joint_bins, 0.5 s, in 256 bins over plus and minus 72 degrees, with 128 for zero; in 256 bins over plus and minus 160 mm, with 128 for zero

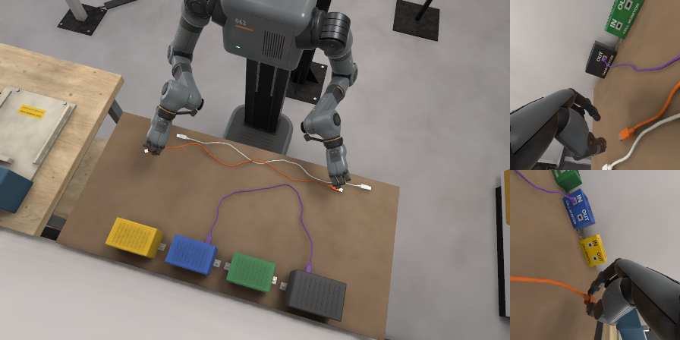R joints 2 26 -22 126 -14 -77 8, 541 -252 102, 29 -46 -84, 95 26 19, 4, tips 15 32 123, 25 58 125, 6 45 63, -14 43 56. L joints -23 23 -5 134 -28 -70 20, 424 416 81, 12 57 -82, -94 -19 -27, 18, tips 16 -22 123, 26 -69 125, 6 -44 75, -13 -40 66. Torso joints 674. Base. Camera 883 188 1085, -36 -7 -93, -31 95 5

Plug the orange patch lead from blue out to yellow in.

128 128 128 128 128 128 128 0 128 128 128 128 128 128 128 128 128 128 128 128 127 124 125 112 118 140 138 48 128 128 128 128 128 128 128 128 128 128 128 128 128 128 128 128
